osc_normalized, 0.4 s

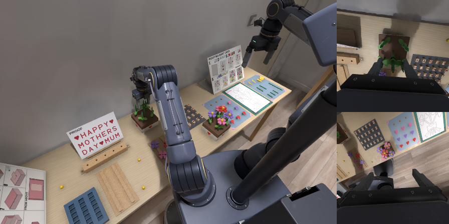R 402 -252 522, 0 0 -100, 0 -100 0, 110. L 614 246 182, -1 0 -100, 36 -93 0, 58. Base. Camera -150 361 924, 65 -24 -73, -30 -95 4

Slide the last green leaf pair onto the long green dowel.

[0.000, 0.000, 0.000, 0.000, 0.000, 0.000, -1.00, -0.002, 0.002, -0.082, 0.000, 0.000, 0.000, 0.02, 0.000, 0.000, 0.000]
